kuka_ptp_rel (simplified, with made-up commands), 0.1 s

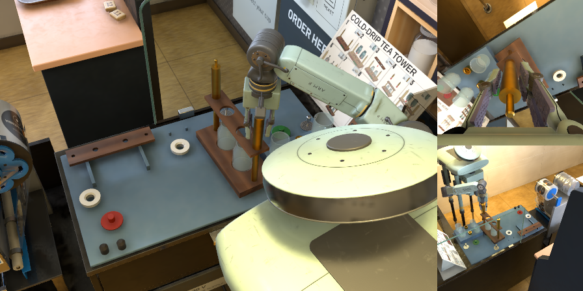R joints 90 111 -54 115 -55 110 -104, 537 -148 242, 1 -1 -100, 62 79 0, 33. Torso joints 618. Base. Camera -127 382 1111, 57 -35 -74, -53 -85 0

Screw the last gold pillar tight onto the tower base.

PTP_REL {A1 0.02, A2 0.02, A3 -0.22, A4 0.16, A5 -0.03, A6 -0.19, A7 -13.00}
SET_torso({t1 1.1})
